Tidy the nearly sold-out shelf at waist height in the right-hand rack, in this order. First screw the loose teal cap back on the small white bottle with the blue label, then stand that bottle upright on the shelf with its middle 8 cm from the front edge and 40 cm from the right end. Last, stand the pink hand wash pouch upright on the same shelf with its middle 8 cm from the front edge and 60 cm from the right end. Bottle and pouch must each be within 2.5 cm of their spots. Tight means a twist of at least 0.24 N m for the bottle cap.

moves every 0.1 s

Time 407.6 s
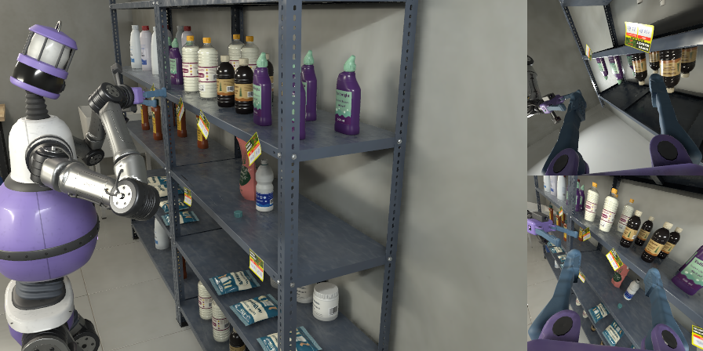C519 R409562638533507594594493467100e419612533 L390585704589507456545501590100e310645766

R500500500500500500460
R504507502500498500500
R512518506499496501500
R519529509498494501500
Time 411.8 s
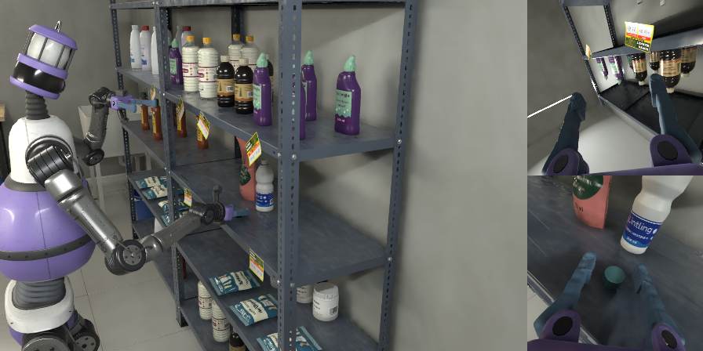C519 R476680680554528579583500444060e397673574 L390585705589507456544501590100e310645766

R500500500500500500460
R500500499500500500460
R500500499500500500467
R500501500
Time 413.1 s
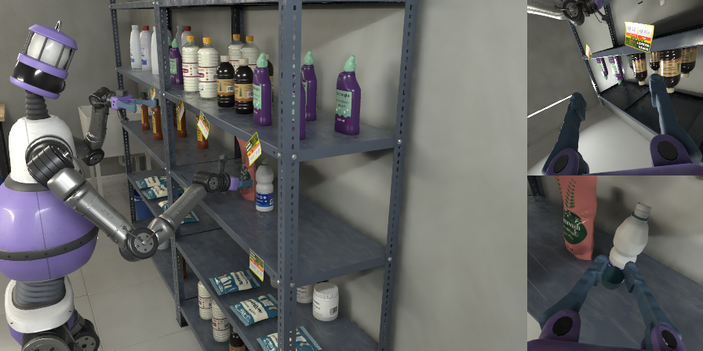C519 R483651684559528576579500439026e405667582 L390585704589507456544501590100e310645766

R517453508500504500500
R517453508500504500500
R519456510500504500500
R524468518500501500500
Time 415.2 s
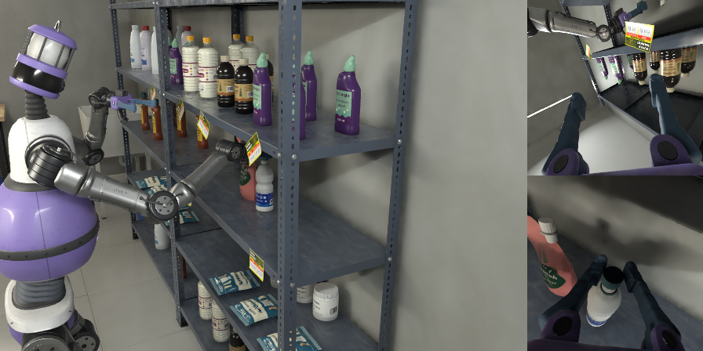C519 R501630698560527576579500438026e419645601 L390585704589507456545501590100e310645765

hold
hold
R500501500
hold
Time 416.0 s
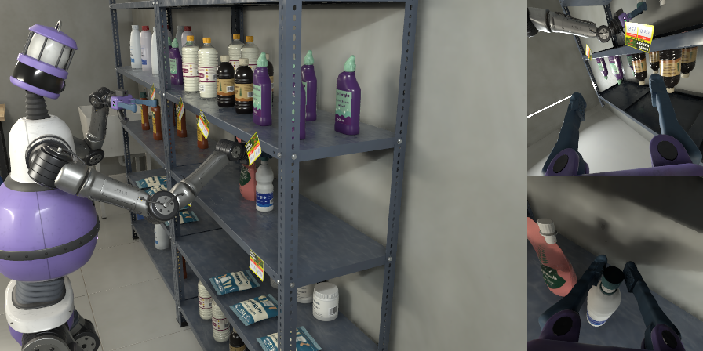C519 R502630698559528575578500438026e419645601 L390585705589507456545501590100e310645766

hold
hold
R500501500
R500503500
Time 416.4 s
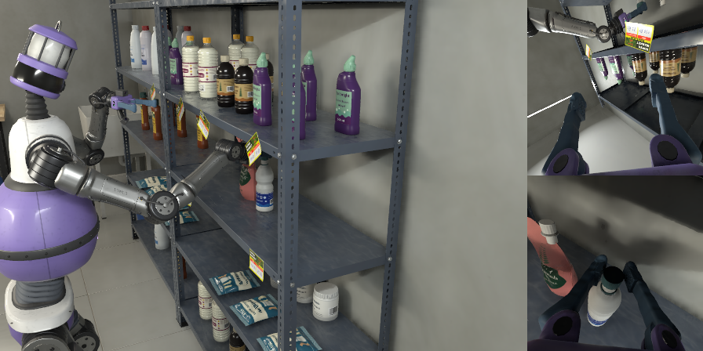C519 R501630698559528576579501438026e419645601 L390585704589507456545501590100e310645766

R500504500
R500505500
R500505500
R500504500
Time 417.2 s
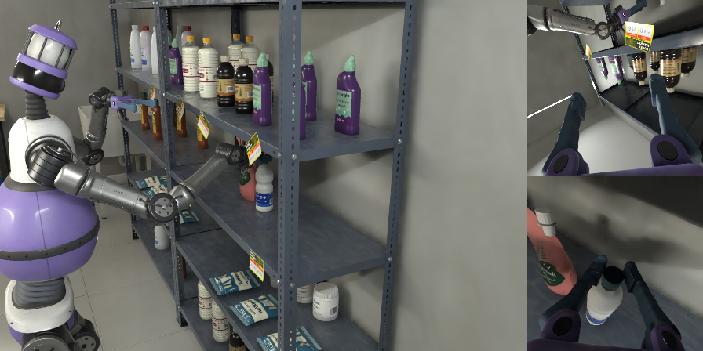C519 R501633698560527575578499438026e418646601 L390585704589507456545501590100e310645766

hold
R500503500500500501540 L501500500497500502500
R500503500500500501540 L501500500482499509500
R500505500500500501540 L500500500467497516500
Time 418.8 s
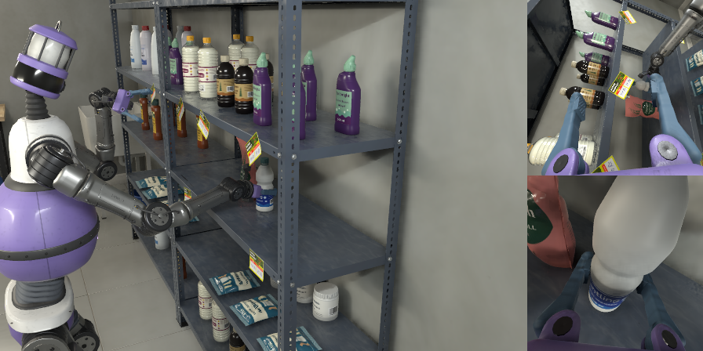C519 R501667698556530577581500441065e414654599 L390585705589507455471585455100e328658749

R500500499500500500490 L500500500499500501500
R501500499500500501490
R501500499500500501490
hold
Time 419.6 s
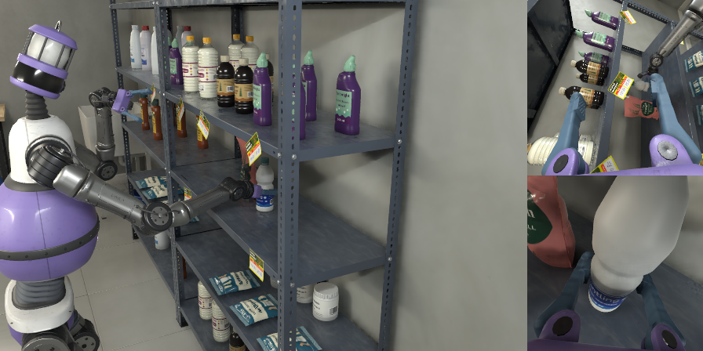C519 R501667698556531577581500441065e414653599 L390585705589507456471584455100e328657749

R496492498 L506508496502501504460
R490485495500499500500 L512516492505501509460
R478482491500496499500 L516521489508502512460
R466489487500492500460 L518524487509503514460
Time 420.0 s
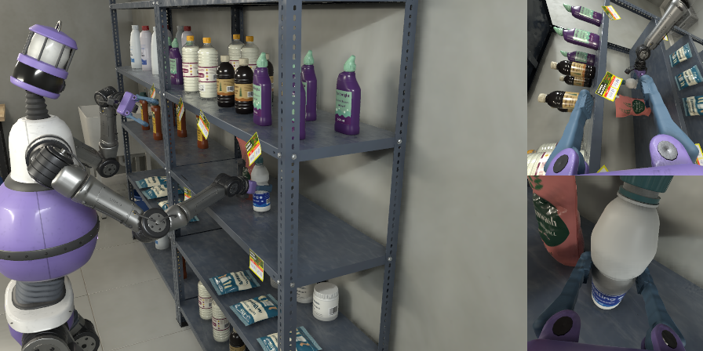C519 R494661695553531579583500444068e413657594 L396592701586524455458583464063e331654751

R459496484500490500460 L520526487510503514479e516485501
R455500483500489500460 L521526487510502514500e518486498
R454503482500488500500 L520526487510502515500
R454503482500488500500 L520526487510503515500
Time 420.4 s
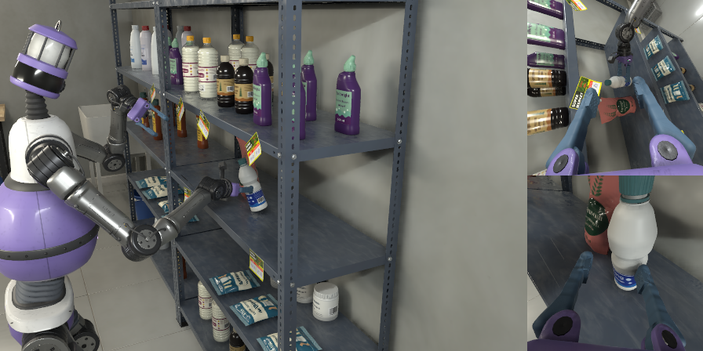C519 R475661687540530586591499458068e408663578 L405604695576549457438576478055e338647750

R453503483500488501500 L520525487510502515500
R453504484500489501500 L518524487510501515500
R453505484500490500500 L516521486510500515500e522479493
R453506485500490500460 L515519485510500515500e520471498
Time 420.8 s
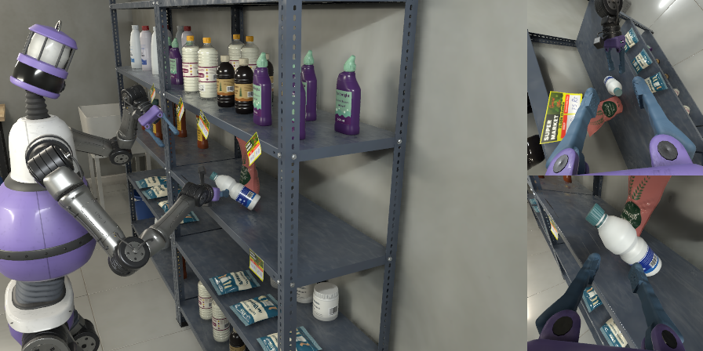C519 R454662679527531591596499472033e403666563 L414614689561571465422561490055e348639747

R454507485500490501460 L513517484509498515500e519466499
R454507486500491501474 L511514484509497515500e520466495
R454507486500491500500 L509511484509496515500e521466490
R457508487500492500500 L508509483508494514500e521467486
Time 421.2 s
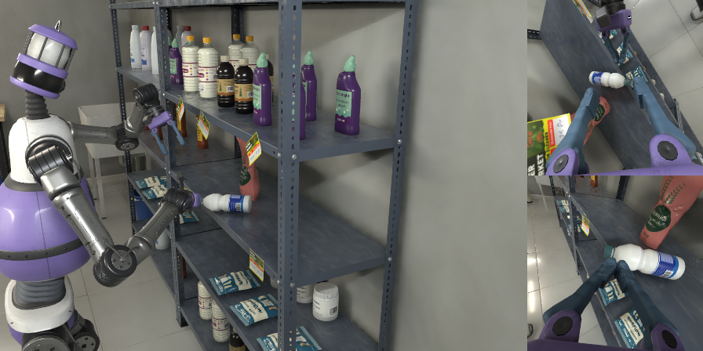C519 R434665673515531594599500485000e396667550 L418621681543588479410543492055e357624745

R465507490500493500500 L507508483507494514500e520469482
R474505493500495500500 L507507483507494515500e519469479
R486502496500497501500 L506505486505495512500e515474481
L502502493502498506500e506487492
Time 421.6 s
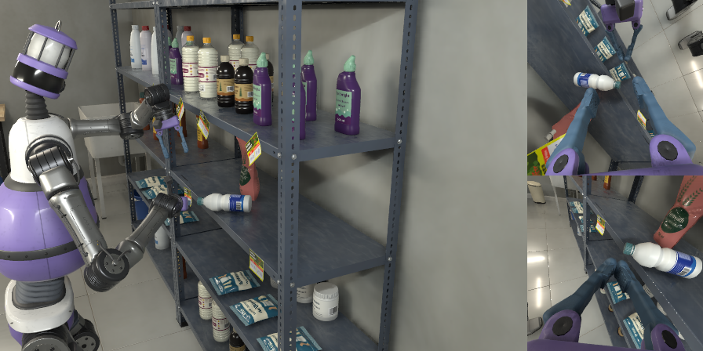C519 R425666670509531595600500491000e393667544 L421623675526596490404525488055e365611737

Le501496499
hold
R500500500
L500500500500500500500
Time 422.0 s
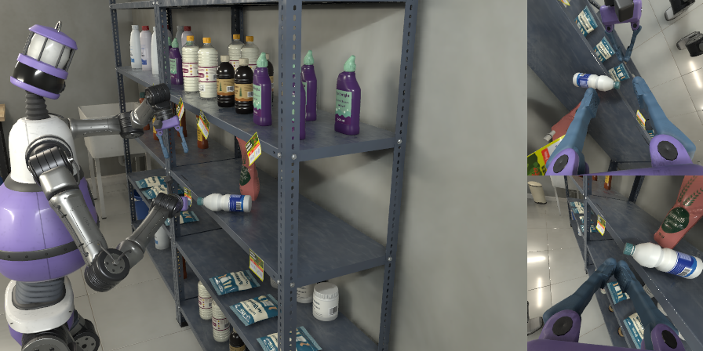C519 R425666670509531595600500491000e393667544 L421623675526596490404525488055e365610736

R500500500500500500540
R503500502498498497540
R506500504495495494540
R508500505492492492540
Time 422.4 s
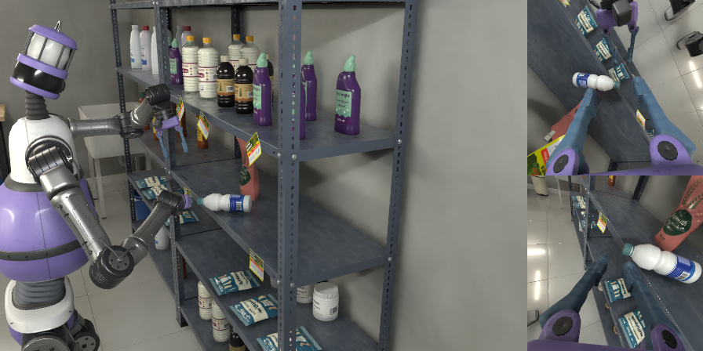C519 R426667671506535593600494496037e396665545 L421623675526596490404525488055e365610736

R510499506491490490540
R511498507491489489540
R511498507492489489528
R510499506492489489500
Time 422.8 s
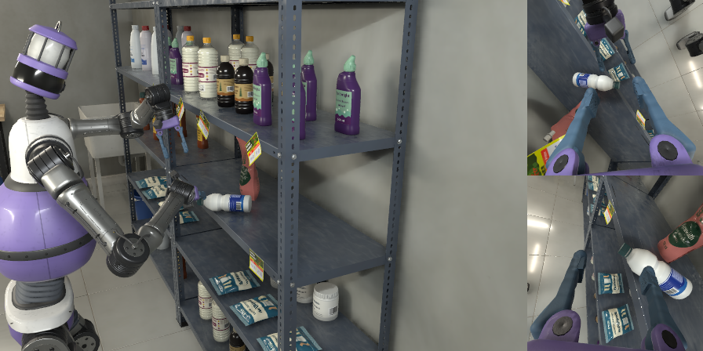C519 R431666674497547588596478515085e406659551 L421623675526596490404525488055e365610736

R510499506492489489500
R511498506492489490500
R511499507492488490500
R511499507492488489500
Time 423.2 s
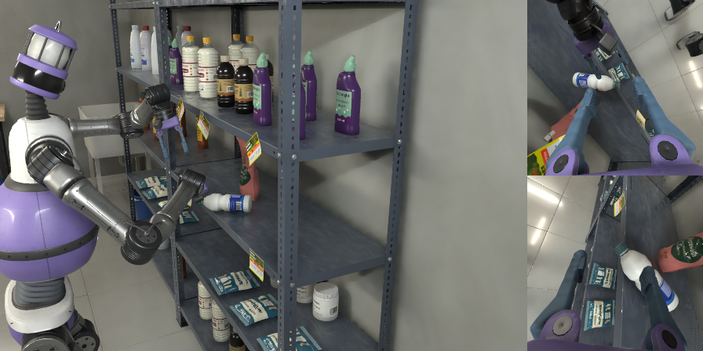C519 R436665677490558581587466535085e414654558 L421623675526596490404525488055e365610736

R511499506493488489500
R511499506493488489500
R512499506493489489500
R514500507492489489500
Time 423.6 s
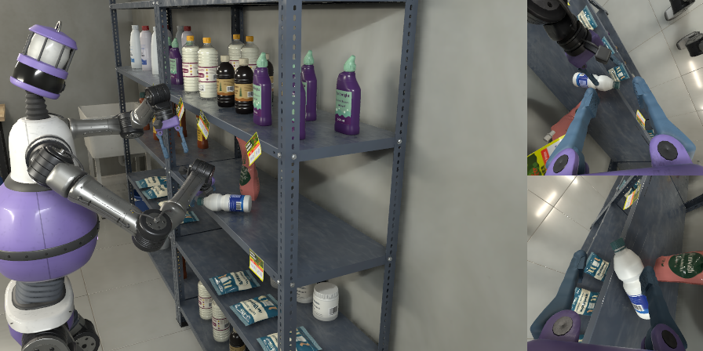C519 R441665680487568572572457554085e420648567 L421623675526596490404525488055e365610736

R515500507492489489500
R515501507493489489500
R515501507492489488500
R516501507492489488500
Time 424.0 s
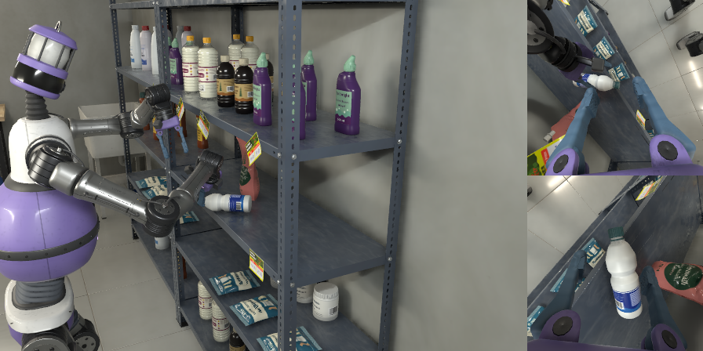C519 R448665683489579561553453571085e424641576 L421623675526596490404525488055e365610736

R517501508492489489500 L500500500
R518502508492489490500
R518502508491489490500
R517502507491489490500
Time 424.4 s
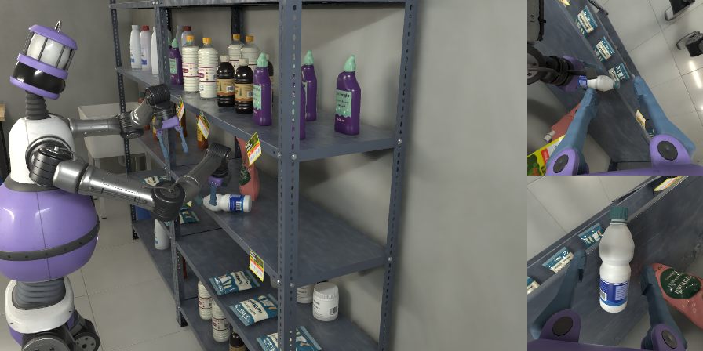C519 R456666687492587548531457584085e427634587 L421623675526596490404525488055e365610736

R516502507492489491500
R513501506493491493500
R510501504495493495500
R506501502497496497500
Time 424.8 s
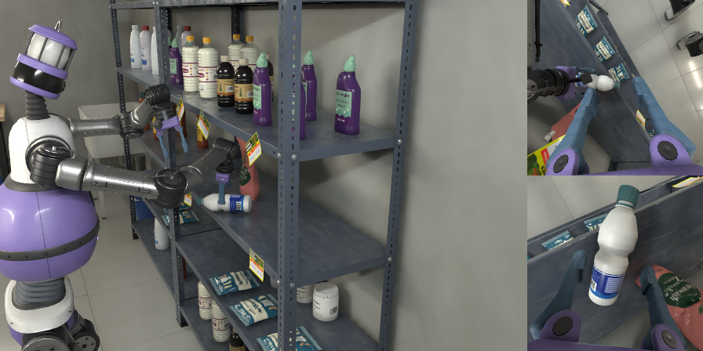C519 R461667689494592539516463591085e428628597 L421623675526596490404525488055e365610736

hold
hold
R504508502497501497500
R508517504494501495500
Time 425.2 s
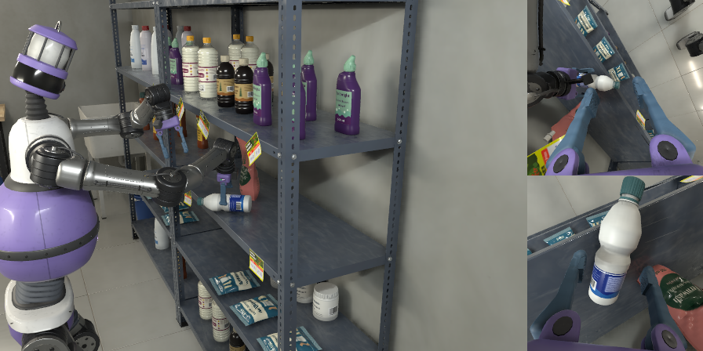C519 R463670689497594535515466593085e427627599 L421623675526596490404525488055e365610736

R509520506492501496500
R509520505492502496500
R508518504493502496500
R506515503494501498500
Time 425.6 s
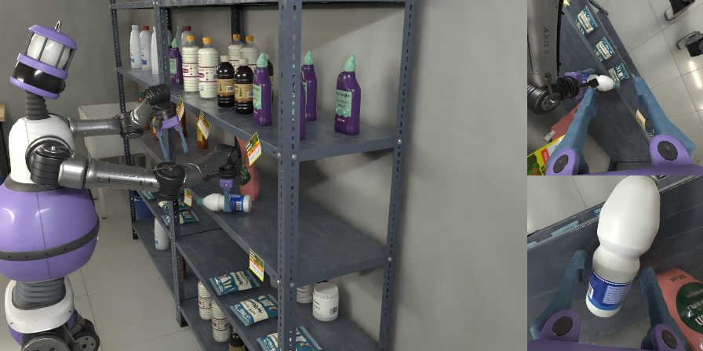C519 R467678691503597524515476596085e425626608 L421623675526596490404525488055e365610736

R503508502
R501502501499500499500
hold
R500499500500500500460
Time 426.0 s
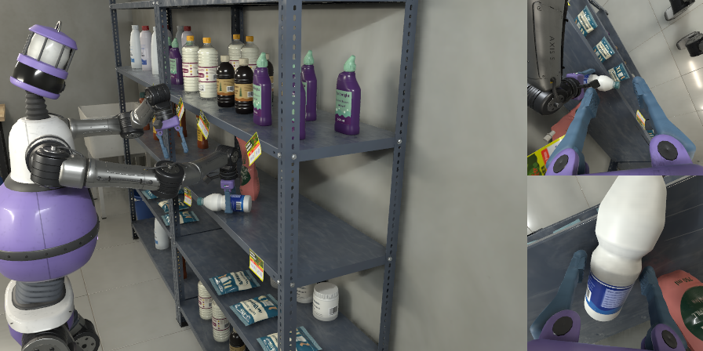C519 R467679692504597522515478596085e423625611 L421623675526596490404525488055e365610736

R500500500500500500460
R500500500500500500460
hold
R500500500500500500460
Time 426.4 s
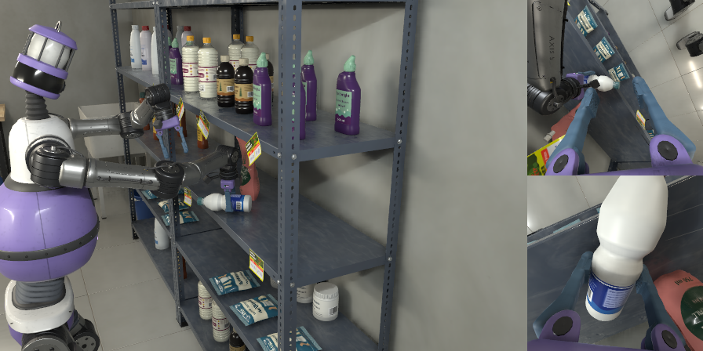C519 R467679692504597522515478596064e423625611 L421623675526596490404525488055e365610736

R500500500500500500490
R500500500500500500490
R500500500500500500490
hold
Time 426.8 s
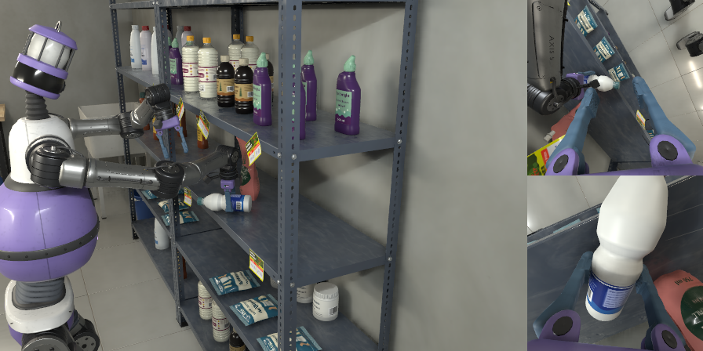C519 R467679692504597522515478596064e423625611 L421623675526596490404525488055e365610736

hold
hold
hold
R498494499503503500500
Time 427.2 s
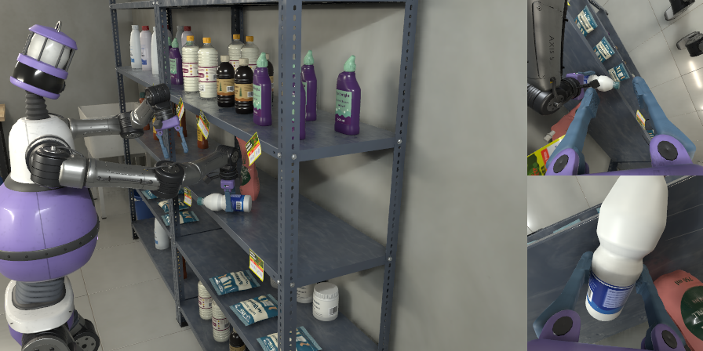C519 R467679692504597523516477596064e423625611 L421623675526596490404525488055e365610736

R495487498505506501500
R490482496509508503500
R484480493512509504500
R480483489513509506500
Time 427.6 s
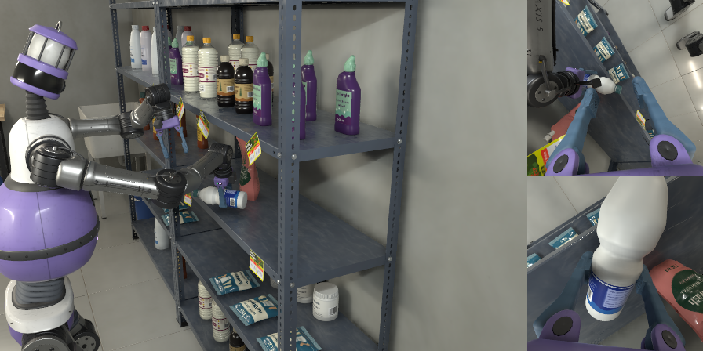C519 R462672689504593536529464589064e427629599 L421623675526596490404525488055e365610736

R478486488513509509500e501519463
R478487488513508511500
R479488488512508511500
R479489488512508512500
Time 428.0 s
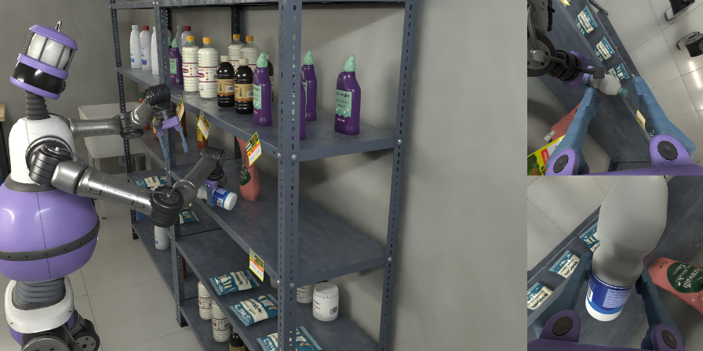C519 R452668684496585553547455576064e426636583 L421623675526596490404525488055e365610736

R480490490512507513500
R482492491511507513500
R483494492510508513500
R485495492510509512500
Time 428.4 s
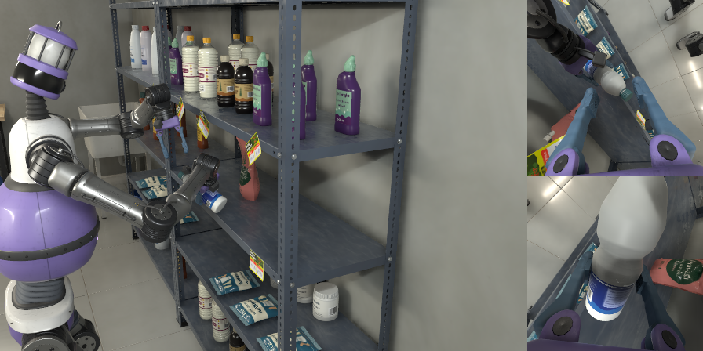C519 R444665680488573568565454561064e423643571 L421623675526596490404525488055e365610736

R487496492510509512500
R488499493510509512500
R488500495511510511500
R489501495511511510500
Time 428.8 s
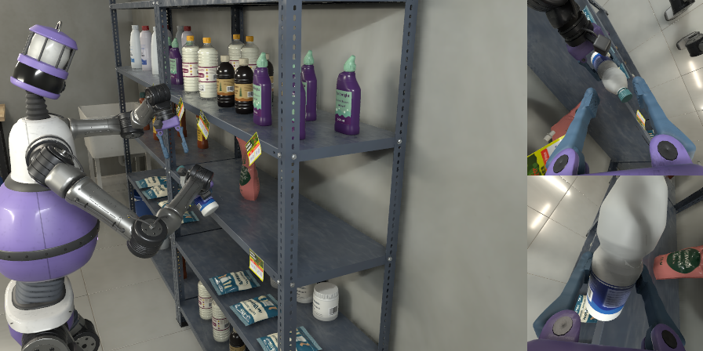C519 R439665677487558580581459542064e417650562 L421623675526596490404525488055e365610736

R490501495511510510500
R490501495511510510500
R490501495511510510500
R490501495512509510500
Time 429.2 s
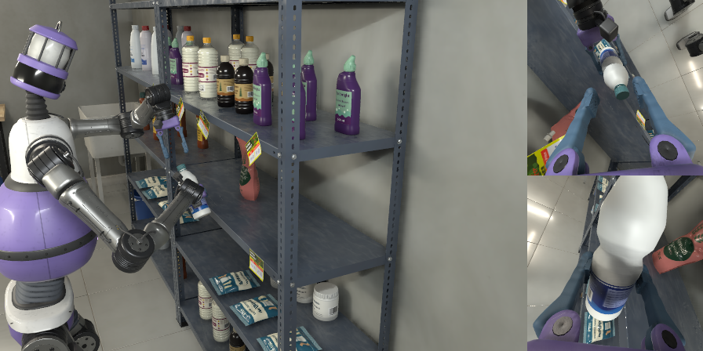C519 R434665675493542591592467522064e409657553 L421623675526596490404525488055e365610736

R490502495512509510500 L500500499
R490502494512509510500 L501502496502500503500
R490501494512508510500 L502505492503499506500e506489490
R490501494513507510500 L503507488504498509500e508481486
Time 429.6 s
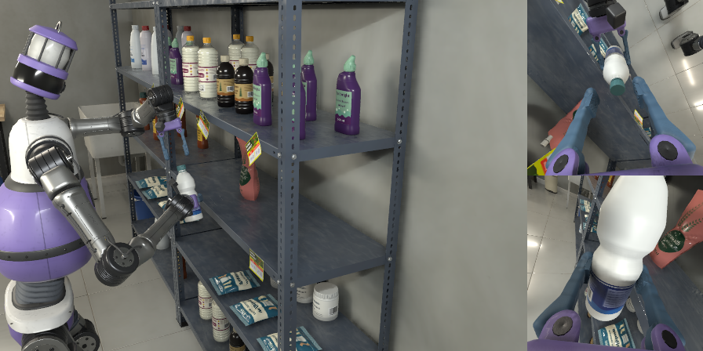C519 R430666672500524597598480505064e399664546 L422625672520598493403519488055e367608734

R489501495513507510500 L504507487504498511500e509479481
R489501495513507510500 L504507488504499511500e509481479
R490502495513506510500 L504507489503499509500e507483481
R492501495511505508500 L503505491502499507500e505486485
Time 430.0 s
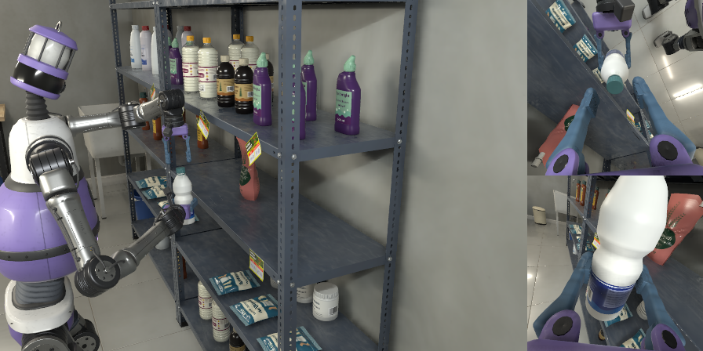C519 R426668670508505600600496492064e386671544 L424628667504600499401504486055e370599725

R494501496508503505500 L502503493501499505500e503491489
R497500499504501503500 L501502496501500503500
L500501499
R500499500500500500500
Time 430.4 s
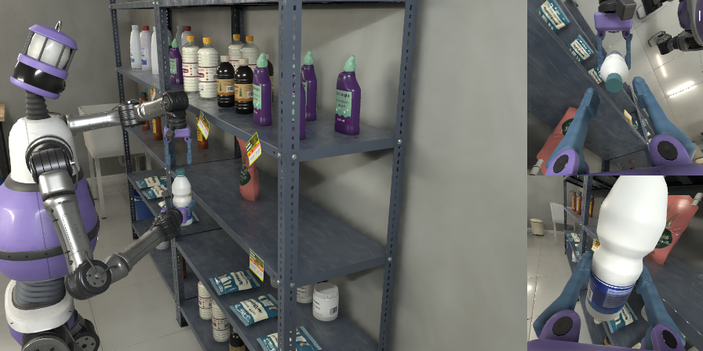C519 R425668669510500599599500490064e379675545 L424629666500600500401500486055e372597721

hold
L500501500
L501511502e498501505
L501521503e497501508
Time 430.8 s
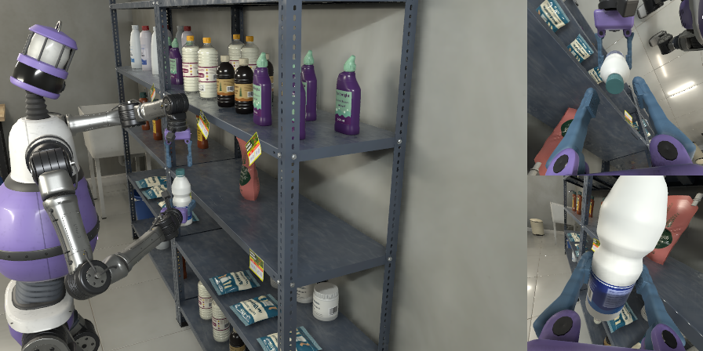C519 R425668669510500599599500490064e379675545 L425633666500600500401500486055e371597722

L501521502e497504507
L500516501
L500509500
hold
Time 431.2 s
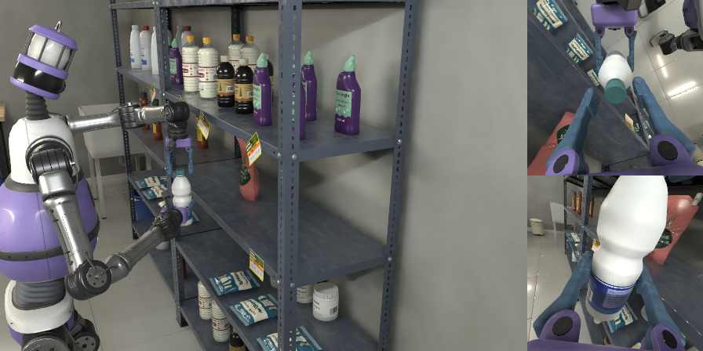C519 R425668669510500599599500490064e379675545 L425639667500600500401500486055e371599724

hold
L499500500500500500460
L500500500500500500460
L500500500500499500460
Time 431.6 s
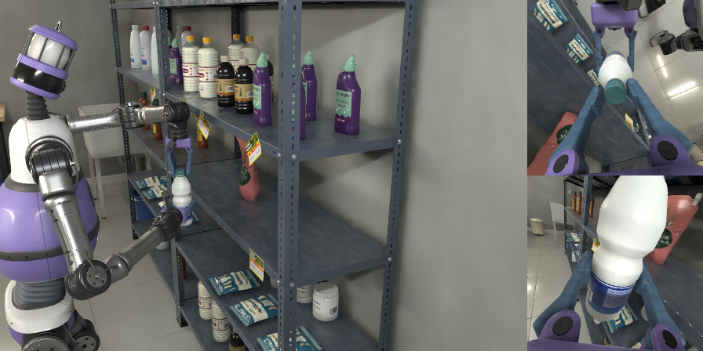C519 R425668669510500599599500490064e379675545 L425639667500600500401500486030e371599724

L500500500500500500464
hold
hold
L500499500500503500500
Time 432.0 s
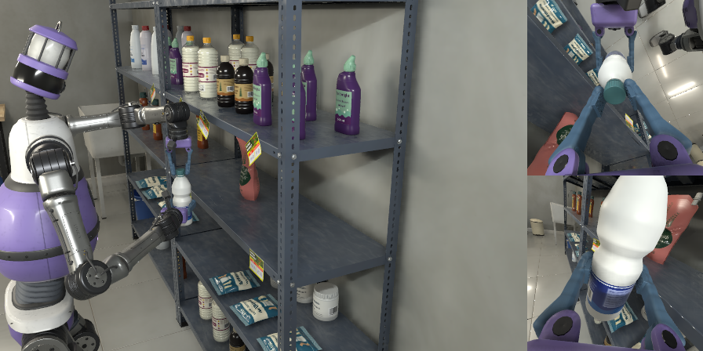C519 R425668669510500599599500490064e379675545 L425639667500600500401500487029e371599724

L500499500500521500500
L500500499500541500500
L500500500500549500500
L499500500500551500500
